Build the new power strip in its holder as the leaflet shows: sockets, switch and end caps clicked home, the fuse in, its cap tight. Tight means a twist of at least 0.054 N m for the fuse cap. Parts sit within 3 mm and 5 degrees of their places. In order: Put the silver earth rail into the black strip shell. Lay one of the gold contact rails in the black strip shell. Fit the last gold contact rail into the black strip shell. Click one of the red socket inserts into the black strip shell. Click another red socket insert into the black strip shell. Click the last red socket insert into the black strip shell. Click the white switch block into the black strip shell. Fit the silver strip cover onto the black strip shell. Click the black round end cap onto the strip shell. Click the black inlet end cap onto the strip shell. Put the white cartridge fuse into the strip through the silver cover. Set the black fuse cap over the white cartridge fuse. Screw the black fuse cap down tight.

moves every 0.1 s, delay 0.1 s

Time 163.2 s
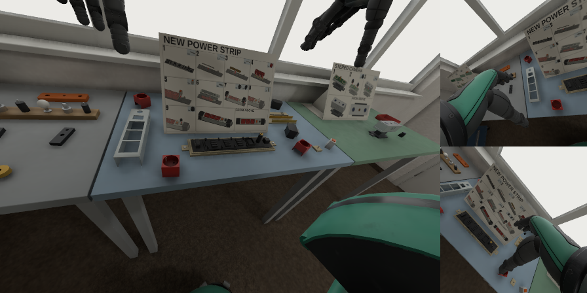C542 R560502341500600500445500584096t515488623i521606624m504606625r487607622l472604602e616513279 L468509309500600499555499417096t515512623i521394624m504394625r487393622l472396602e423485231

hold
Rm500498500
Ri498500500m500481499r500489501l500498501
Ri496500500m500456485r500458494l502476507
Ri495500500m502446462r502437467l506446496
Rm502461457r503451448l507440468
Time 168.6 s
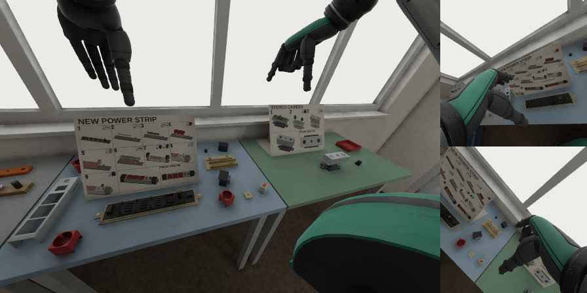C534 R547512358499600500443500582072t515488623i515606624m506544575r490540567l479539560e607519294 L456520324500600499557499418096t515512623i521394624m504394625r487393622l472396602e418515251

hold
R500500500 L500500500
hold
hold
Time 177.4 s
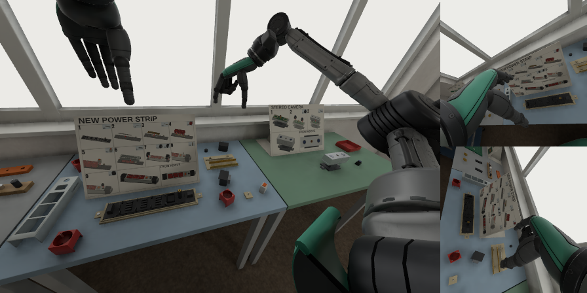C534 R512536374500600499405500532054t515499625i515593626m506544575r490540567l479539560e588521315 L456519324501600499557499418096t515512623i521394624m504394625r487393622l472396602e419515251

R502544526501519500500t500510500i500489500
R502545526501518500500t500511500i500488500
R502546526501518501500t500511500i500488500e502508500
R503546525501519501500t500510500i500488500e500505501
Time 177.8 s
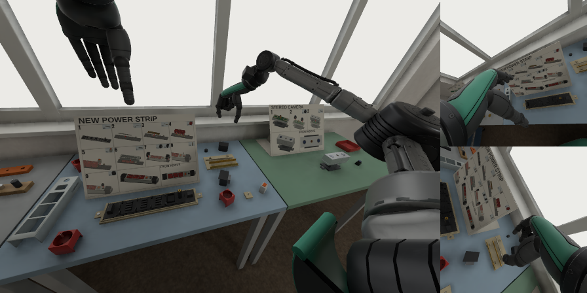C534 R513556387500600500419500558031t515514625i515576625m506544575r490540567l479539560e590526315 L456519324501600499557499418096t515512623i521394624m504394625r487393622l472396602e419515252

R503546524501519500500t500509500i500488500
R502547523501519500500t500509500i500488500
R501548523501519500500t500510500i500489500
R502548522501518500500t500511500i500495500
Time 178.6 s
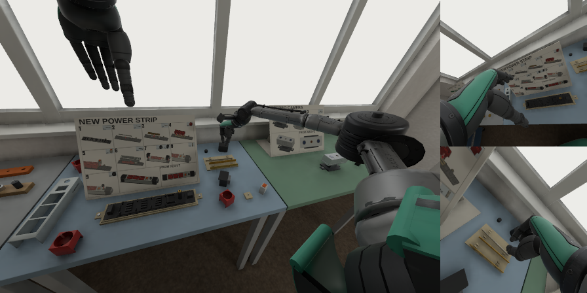C533 R514593404500600500456500590000t516535623i517553624m506544573r490540566l479539559e583531320 L456520324501600499557499418096t515512623i521394624m504394625r487393622l472396602e419516252

R501550513501518500500t501519493i503484493m500500498r500500498l500500498
R501543509501516500500t499500500i500502500m500501500r500500501l500499500
R500535504501513500500t501509497i501493497m500500499r500500499l500500499
R500519502501508500500t500496502i499507502m500500502r500500501l500500501
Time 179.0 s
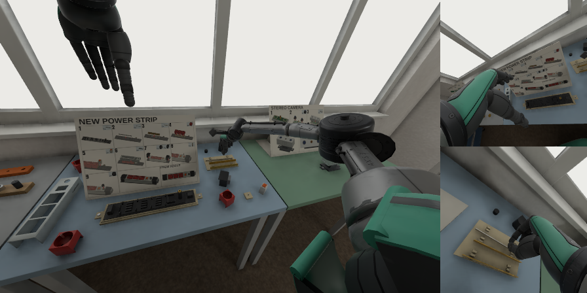C533 R515613409500600501480499598000t515540623i517552623m506544573r490540565l479539559e573536325 L456520324501600499557499418096t515512623i521394624m504394625r487393622l472396602e419516251

Ri499506502m500500501
R500500500
hold
hold
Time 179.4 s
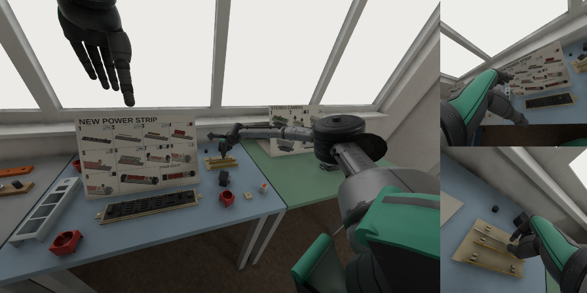C533 R515615409500600501483499598000t515536624i516557625m506544574r490540566l478539559e572537325 L456520324501600499557499418096t515512623i521394624m504394625r487393622l472396602e419516252

hold
hold
R499499500
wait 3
R500506500500503501500
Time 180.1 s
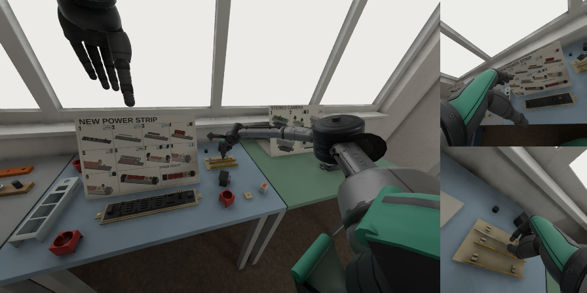C533 R514615409500600501483499598000t515536624i516557625m506544574r490540566l478539559e572537325 L456520324501600499557499418096t515512623i521394624m504394625r487393622l472396602e419516252

R500512500500506501500
R500514500
R501511500501502500500
hold
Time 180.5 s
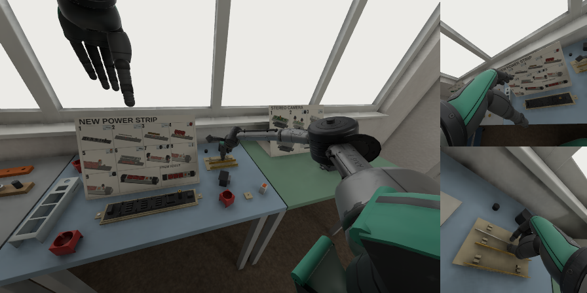C533 R514619409499600501488499599000t515536624i516557625m506544574r490540566l478539559e571538326 L456520324501600499557499418096t515512623i521394624m504394625r487393622l472396602e419516252

R501504499
hold
hold
R501503500t500505500i500496500
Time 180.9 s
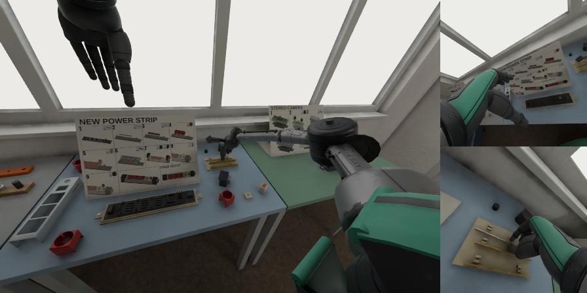C533 R514620410499600502488498599000t515536624i516557625m506544574r490540566l478539559e571539326 L456520324501600499557499418096t515512623i521394624m504394625r487393622l472396602e419516252

R501502500
Rt500506500i500495500
Rt500503499
Rt501506498i501495498m500500499r500500499l501500499
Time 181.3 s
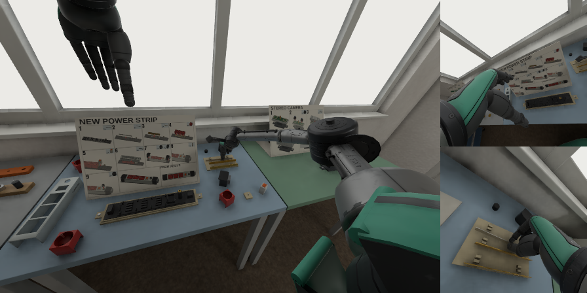C533 R514619409499600502488498599000t515539625i516554626m506544574r490540566l478539559e571539326 L456520324501600499557499418096t515512623i521394624m504394625r487393622l472396602e419516252

Rt501507498i501495498m500500497r500500497l501500497
Rt501508498i501495498
Rm500500497r500500497l500500497
Rm500500497r500500497
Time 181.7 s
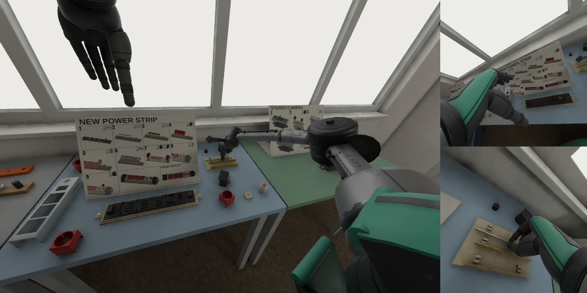C533 R514619409499600502488498599000t515540625i517553625m506544571r490540563l479539556e571539326 L456520324501600499557499418096t515512623i521394624m504394625r487393622l472396602e419516252

R502495495m500500497l500501498
R506481487
R509471475i501494498m500500497r500501499l500501499e530486488
R510470461
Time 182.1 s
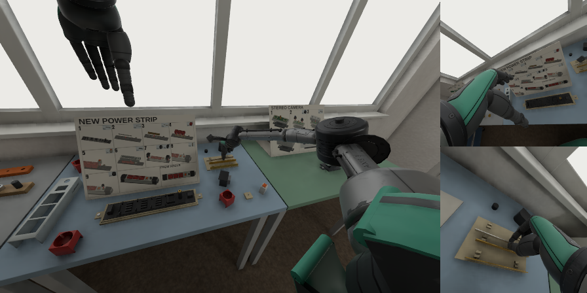C534 R516615406499600502488498599000t515541625i517553625m506544568r490540560l479540554e574537324 L456520324501600499557499418096t515512623i521394624m504394625r487393622l472396602e419516251

R507476451500499499500
R502480447500499499500r500501499
R494484447
R487486448500499500500
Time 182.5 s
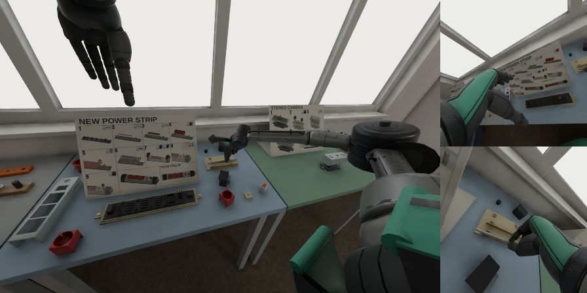C533 R517605384500600504488496599000t515541625i517553625m506544566r490541559l478541554e591535315 L456520324501600499557499418096t515512623i521394624m504394625r487393622l472396602e419516252

R478487451
R471489454500499499500
R464490458e482491513
R459492462500499499500e473488518
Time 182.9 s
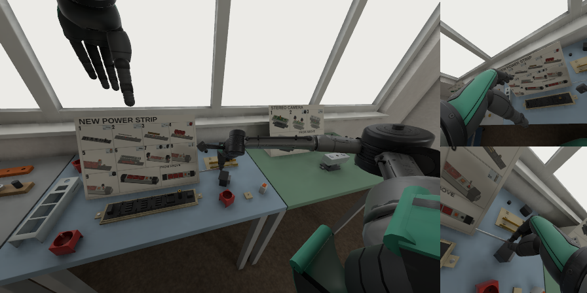C533 R508601368500600505487495599000t515541625i517553625m506544566r490541559l478541554e592535314 L456520324501600499557499418096t515512623i521394624m504394625r487393622l472396602e419516252

R456493466e464488521
R454495469e459490521
R452496472500499500500e454490520
R451497473501499500500e450492518
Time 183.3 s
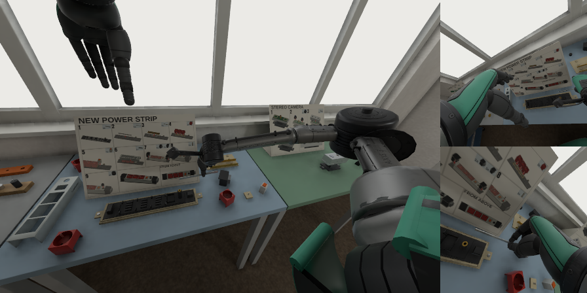C533 R490598354500600505486495599000t515541625i517553625m506544566r490541559l478541554e579530322 L456519324501600499557499418096t515512623i521394624m504394625r487393622l472396602e419516252

R451500474501499499500e446494515
R450502477e445497511
R449503479e445499507
R451509479501499500500e445504503
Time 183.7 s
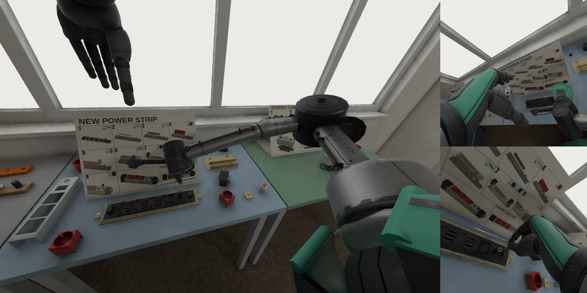C533 R467599343501600506485494599000t515541625i517553625m506544566r490541559l478541554e552528329 L456520324501600499557499418096t515512623i521394624m504394625r487393622l472396602e419516252

R452514481e446507499
R454520483e448511495
R463526486
R476529491501499500500
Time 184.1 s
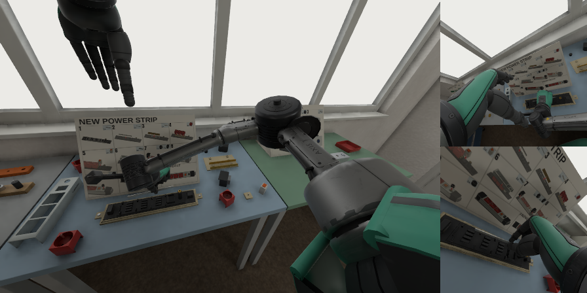C533 R451605337501600507484493599000t515541625i517553625m506544566r490541559l478541554e535531328 L456520324501600499557499418096t515512623i521394624m504394625r487393622l472396602e419516252

R489524496
R497513499
hold
hold
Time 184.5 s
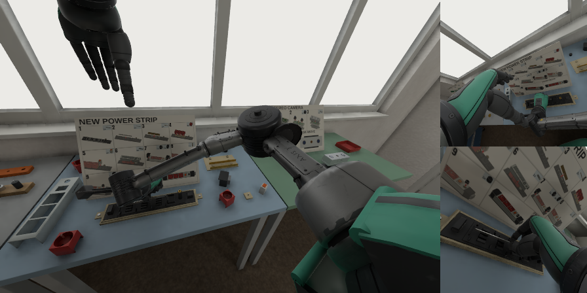C533 R446613335502600508483492598000t515541625i517553625m506544566r490541559l478541554e527536326 L456520324501600499557499418096t515512623i521394624m504394625r487393622l472396602e419516251

hold
R500500498503501502500
R501500496505501503500
R501501496
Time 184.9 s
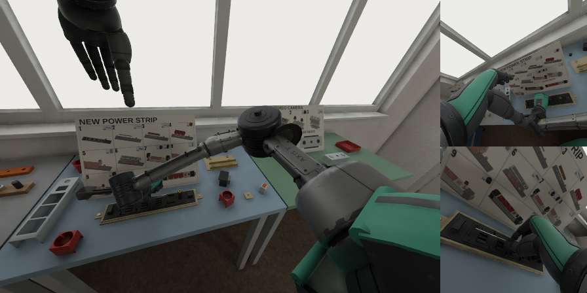C533 R446613335500599510484490598000t515541625i517553625m506544566r490541559l478541554e527536326 L456520324501600499557499418096t515512623i521394624m504394625r487393622l472396602e419516252

R501502499501501500500
R500503500
R500503500500502500500
R500503500500502500500
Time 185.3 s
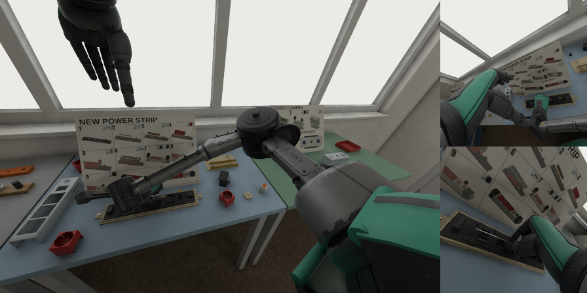C533 R446614335499599512486488598000t515541625i517553625m506544566r490541559l478541554e526537326 L456520324501600499557499418096t515512623i521394624m504394625r487393622l472396602e419516252

R500502500500502500500
R500501500
R500500500500500500500
R501501500500499501500
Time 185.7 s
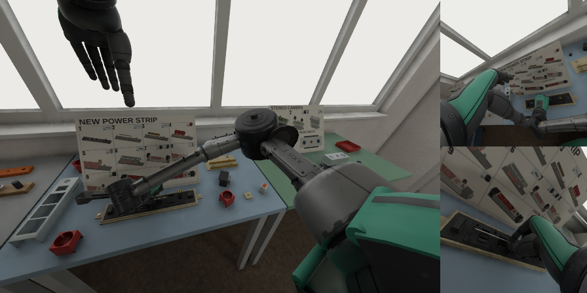C533 R446615335500599512488488598000t515541625i517553625m506544566r490541559l478541554e526538326 L456520324501600499557499418096t515512623i521394624m504394625r487393622l472396602e419516252

R501501500
R499501499
R497501499500500501500
Re498498500
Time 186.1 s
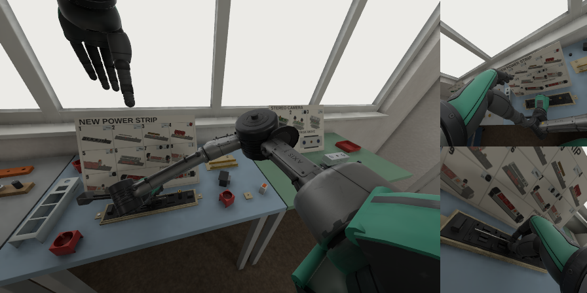C533 R446616335499599512487488598000t515541625i517553625m506544566r490541559l478541554e526538326 L456520324501600499557499418096t515512623i521394624m504394625r487393622l472396602e419516252

hold
R500499500499500501500
R501499500499500502500
hold
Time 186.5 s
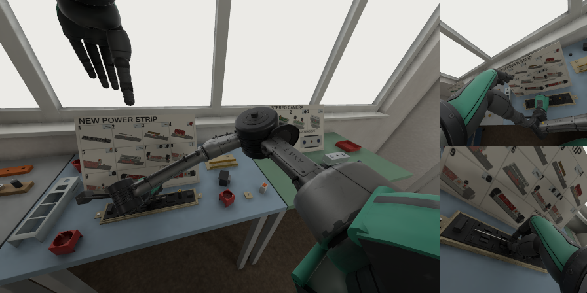C534 R446615334497599511487488598000t515541625i517553625m506544566r490541559l478541554e526537326 L456519324501600499557499418096t515512623i521394624m504394625r487393622l472396602e419515251

hold
hold
Rt501505499i500496499
Rt500502500i500499500
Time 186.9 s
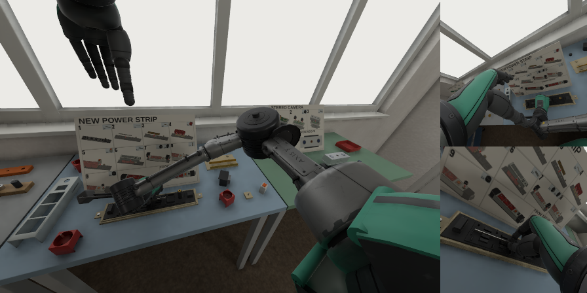C534 R446615334496599511487488598000t515541625i517553625m506544566r490541559l478541554e527537326 L456519324501600499557499418096t515512623i521394624m504394625r487393622l472396602e419515252

Rt500499500i500501500
Rt500499500
Rt500498499i500502499
Rt500498500i500502500
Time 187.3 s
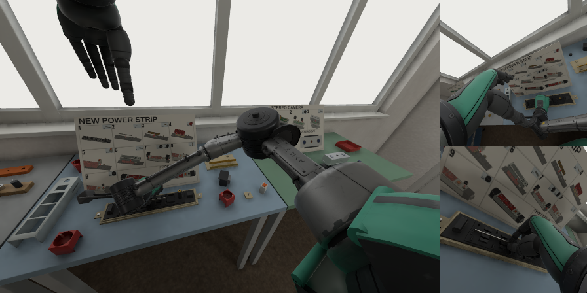C534 R446615334496599511487488598000t515539625i516555625m506544566r490541559l478541554e527537326 L456519324501600499557499418096t515512623i521394624m504394625r487393622l472396602e419516252

Rt500497500i499503500
Rm500500502r500500502l500500502
Rm500498504r500498503
Ri500501500m500498504r500498503l500500503
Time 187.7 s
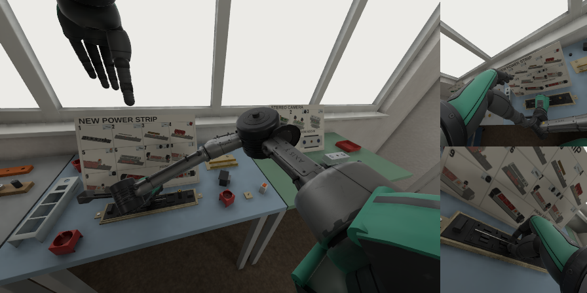C534 R446615334496599511487488598000t514536625i516557625m506544567r490541560l478541555e527537326 L456519324501600499557499418096t515512623i521394624m504394625r487393622l472396602e419515252

Rm500499504r500499503
Rl500500502
Rr500500502
Rm500501502r500500502
Rr500501502l501499502
hold
R501491500m500501501l500499501
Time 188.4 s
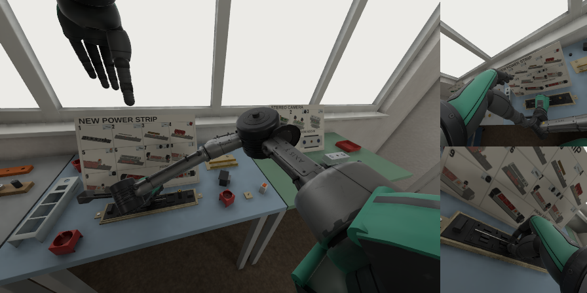C534 R446615334496599511487488598000t515536625i516558625m506543573r490540565l478540559e527537326 L456519324501600499557499418096t515512623i521394624m504394625r487393622l472396602e419515252

R502474502l500499500
R508460507e516478503
R517456514e526474504
R526460522
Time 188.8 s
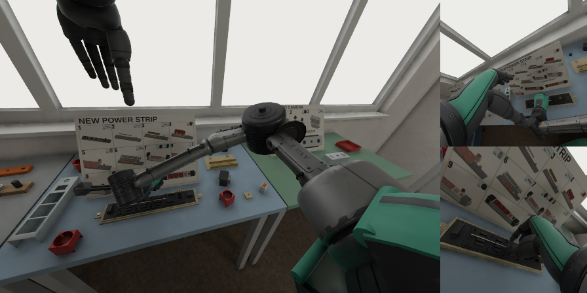C533 R447607335496599511487488598000t515536625i516558625m506544574r490540566l479539560e530533327 L456520324501600499557499418096t515512623i521394624m504394625r487393622l472396602e419516251

R533468527
R537476531499499499500
R539482533e548492499
R541486534e548494496
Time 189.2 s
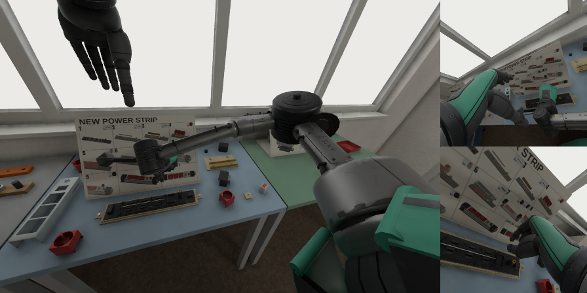C533 R459593346496599511487488598000t515536625i516558625m506544574r490540566l479539560e547527329 L456520324501600499557499418096t515512623i521394624m504394625r487393622l472396602e419516252

R541490534e546500494
R542494535e544505492
R542497536e541505490
R542501535500500500500e539505488
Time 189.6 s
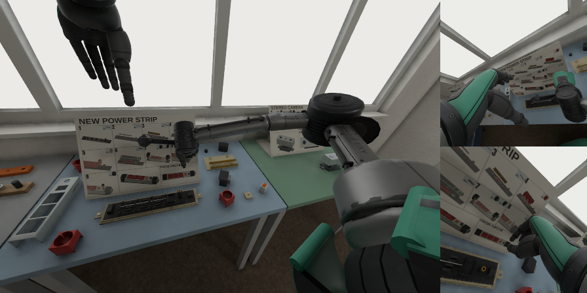C533 R476589360497599511486489598000t515536625i516558625m506544574r490540566l479539560e565526326 L456520324501600499557499418096t515512623i521394624m504394625r487393622l472396602e419516252

R541504535
R541507534
R541511534
R540515534500500500500
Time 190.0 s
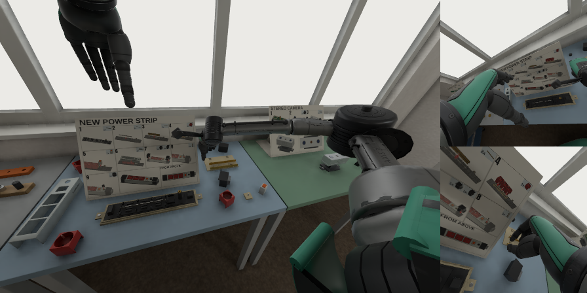C533 R493591375497599510486489598000t515536625i516558625m506544574r490540566l479539560e579530322 L456520325501600499557499418096t515512623i521394624m504394625r487393622l472396602e418516252

R539519533
R537525530500499500500
R533531526
R525535520500500500500e501505500
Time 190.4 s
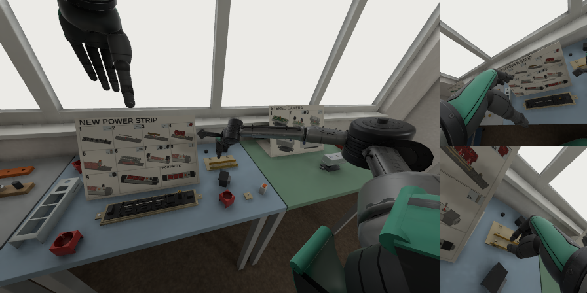C533 R509599388497599510485490598000t515536625i516558625m506544574r490540566l479539560e587534318 L456520325501600499557499418096t515512623i521394624m504394625r487393622l472396602e419516252

R515535512
R506525506
R502512501
hold
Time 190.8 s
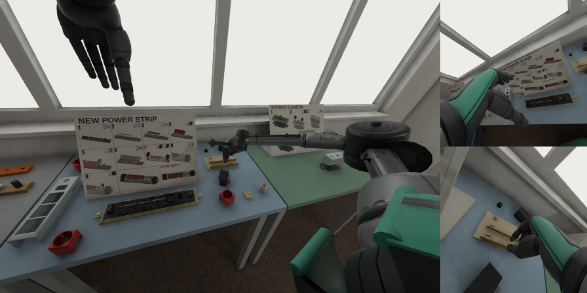C534 R517612394497600509485490598000t515536625i516558625m506544574r490540566l479539560e587536318 L456519324501600499557499418096t515512623i521394624m504394625r487393622l472396602e419515251

R500499499
hold
R500501500
R500507500
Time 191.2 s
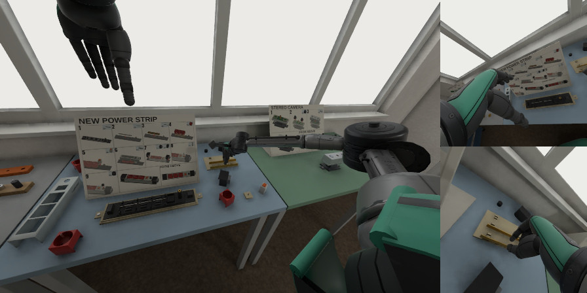C533 R517612394497599510485490598000t515536625i516558625m506544574r490540566l479539560e587536318 L456519324501600499557499418096t515512623i521394624m504394625r487393622l472396602e419515252

R501513500500499499500
R501515500
R501512500
hold
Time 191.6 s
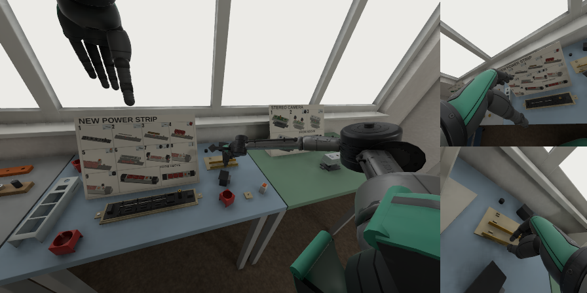C534 R517616394498600510484490598000t515536625i516558625m506544574r490540566l479539560e586537319 L456519324501600499557499418096t515512623i521394624m504394625r487393622l472396602e419515252

R500502499
hold
hold
Rt500507499i500496500
hold
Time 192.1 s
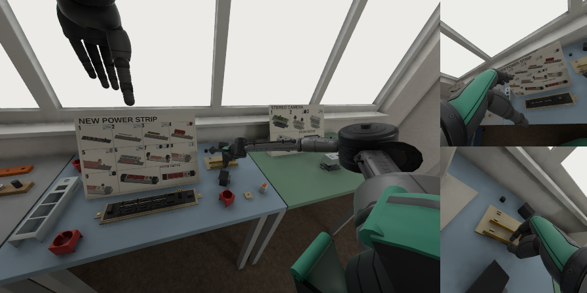C534 R517618394498599510484490598000t515537625i516557625m506544574r490540566l479539560e585537319 L456519324501600499557499418096t515512623i521394624m504394625r487393622l472396602e419515252

Ri500495500
Rt501500500i500497500
Rt501504499i501495498m500500499r500500499l500500499
Rt501506498i501494497m500500497r500500497l501500497
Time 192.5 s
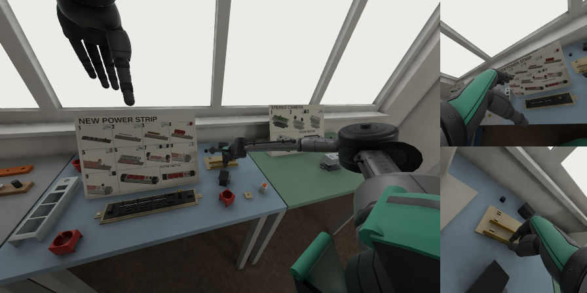C534 R517618394498599510484490598000t515540625i516554626m506544574r490540566l479539560e585537319 L456519324501600499557499418096t515512623i521394624m504394625r487393622l472396602e419515252

Rt501508498i501494498
Rm500500497r500500497l501500497
Rm500500497r500500497
Rm500500497l500501498
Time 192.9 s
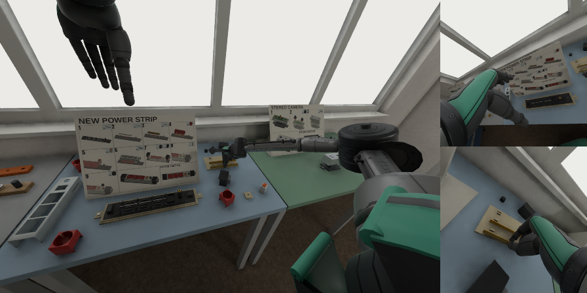C534 R517618394498599510484490598000t515542624i516554626m506544570r491540562l479539556e585537319 L456519324501600499557499418096t515512623i521394624m504394625r487393622l472396602e419515252

hold
R500497499m500500497r499501498l500501499
R501484493
R501469486
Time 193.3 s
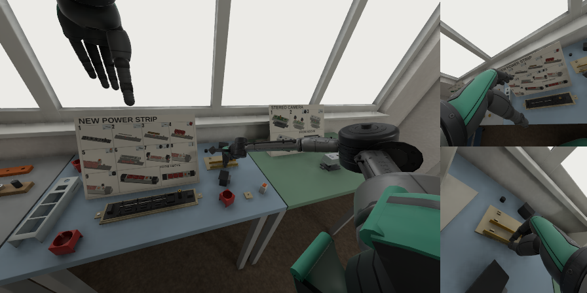C534 R517617393498600510484490598000t515542624i516554626m506544567r490541560l479540554e585537319 L456519324501600499557499418096t515512623i521394624m504394625r487393622l472396602e419515251

R495464473500499499500
R487468463
R476475459499499499500e503493498
R469481459499499498500
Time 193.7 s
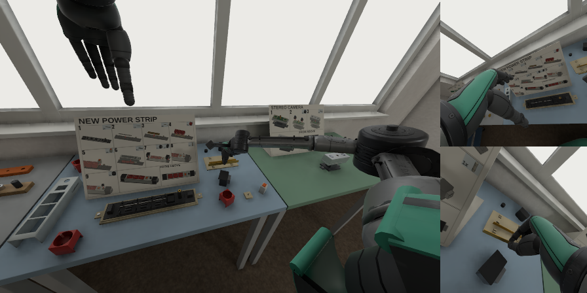C533 R512603380498599510484490598000t515542624i516554626m506544566r490541560l479540554e592535315 L456519324501600499557499418096t515512623i521394624m504394625r487393622l472396602e419516252

R462486461
R459490463499499498500
R456493466
R455494467499499499500e462490519
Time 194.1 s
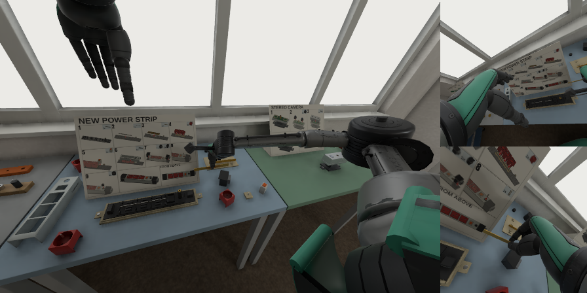C534 R499599366500600509482491598000t515542624i516554626m506544566r490541560l479540554e586533318 L456519324501600499557499418096t515512623i521394624m504394625r487393622l472396602e419515252

R454496468499499499500e458487518
R454496469500499498500
R454498470
R454500470
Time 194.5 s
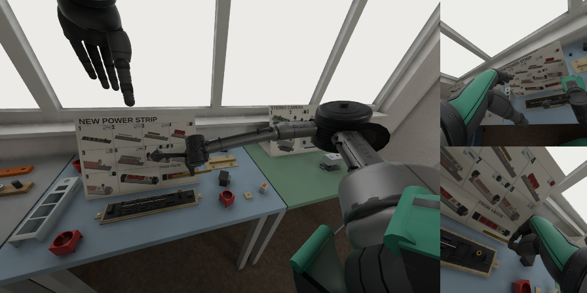C533 R478598352502600509481491598000t515542624i516554626m506544566r490541560l479540554e564529327 L456520324501600499557499418096t515512623i521394624m504394625r487393622l472396602e419516252

R453502471e448498507
R453504472e446498503
R453506472e447502500
R454510472e449507497
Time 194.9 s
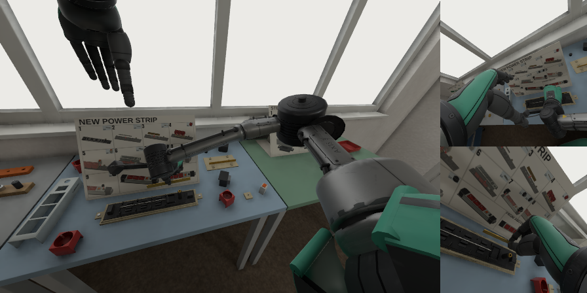C533 R461599342502600509481492598000t515542624i516554626m506544566r490541560l479540554e548529329 L456520325501600499557499418096t515512623i521394624m504394625r487393622l472396602e419516252

R456517474e449511493
R459521477e453513490
R470526483
R483527489
